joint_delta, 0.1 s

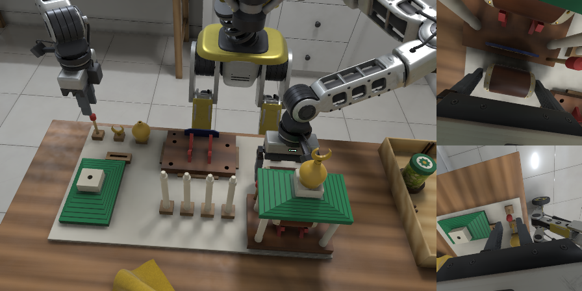R joints 84 88 -88 122 -92 87 -56, 329 -376 123, 0 0 -100, -100 0 0, 29. L joints 90 29 -110 104 -106 68 -101, 442 94 39, 17 0 -98, 0 -100 0, 107. Torso joints 377. Base. Camera 925 -79 701, -65 2 -76, -4 100 6

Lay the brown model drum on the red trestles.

L500500500500500500500460 B500500500
